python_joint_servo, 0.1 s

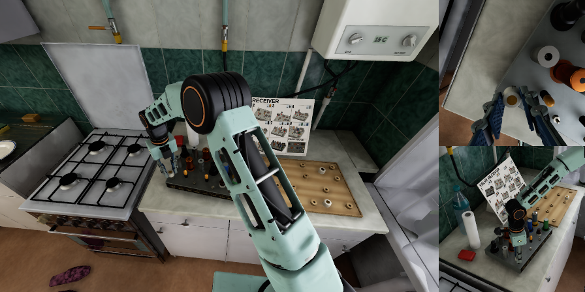R joints -36 48 12 79 -11 54 9, 458 405 103, 0 0 -100, 66 -75 0, 28. Torso joints 432. Base. Camera 2 143 713, 72 7 -69, 10 -100 0
arm.servo_j([-0.624, 0.838, 0.212, 1.387, -0.198, 0.936, 0.163])
arm.gripper.move(0.028)
torso.move(0.432)
base.move(0.000, 0.000, 0.000)

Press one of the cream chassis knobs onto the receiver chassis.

arm.servo_j([-0.624, 0.845, 0.211, 1.390, -0.200, 0.922, 0.163])
arm.gripper.move(0.021)
